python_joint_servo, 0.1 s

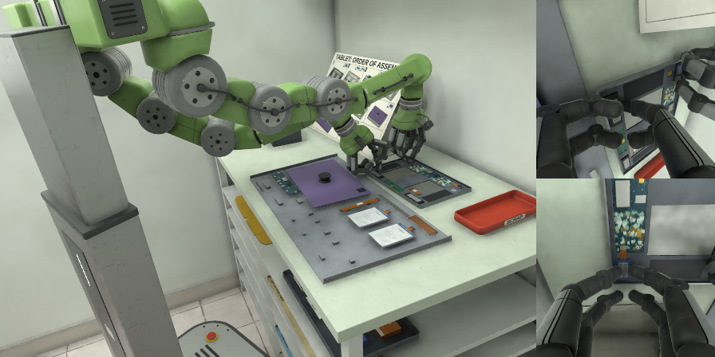R joints 12 60 11 25 147 115 -28, 703 -303 28, 5 9 -100, -93 37 -1, 7, tips 19 -11 146, 18 11 146, -18 11 147, -18 -11 146. L joints -43 43 4 61 154 90 -16, 587 -280 19, 38 -37 -85, 73 -44 52, 0, tips 0 0 147, 18 -11 108, -18 -11 108, -18 11 109. Torso joints 642. Base. Camera -306 -848 540, 58 68 -45, 72 -68 -12
right.servo_j([0.205, 1.045, 0.192, 0.438, 2.565, 2.016, -0.484])
right.gripper.move(0.007)
right.move_thumb(0.019, -0.011, 0.146)
right.move_index(0.018, 0.011, 0.146)
right.move_middle(-0.018, 0.011, 0.147)
right.move_ring(-0.018, -0.011, 0.146)
left.servo_j([-0.750, 0.744, 0.068, 1.065, 2.696, 1.568, -0.287])
left.gripper.move(0.000)
left.move_thumb(0.000, 0.000, 0.147)
left.move_index(0.018, -0.011, 0.108)
left.move_middle(-0.018, -0.011, 0.108)
left.move_ring(-0.018, 0.011, 0.109)
torso.move(0.642)
base.move(0.000, 0.000, 0.000)

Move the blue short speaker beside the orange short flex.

right.servo_j([0.205, 1.061, 0.172, 0.430, 2.574, 2.000, -0.476])
right.move_thumb(0.019, -0.012, 0.146)
right.move_index(0.018, 0.011, 0.147)
right.move_ring(-0.018, -0.012, 0.147)
left.servo_j([-0.749, 0.757, 0.046, 1.028, 2.706, 1.546, -0.277])
left.move_thumb(0.004, -0.006, 0.145)
left.move_index(0.018, -0.012, 0.108)
